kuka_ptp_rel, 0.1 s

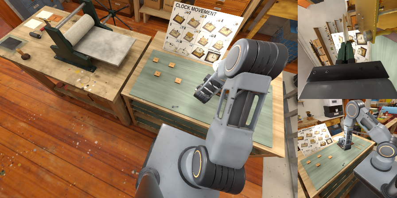R joints -10 45 127 -151 78 86, 563 -1 135, 94 -32 -9, -9 3 -100, 2. Torso joints 522. Base. Camera -3 191 729, 40 17 -90, 39 -92 0

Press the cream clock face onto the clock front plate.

PTP_REL {A1 2.79, A2 0.47, A3 1.64, A4 -2.07, A5 3.19, A6 1.46}
GRIP(0.0)
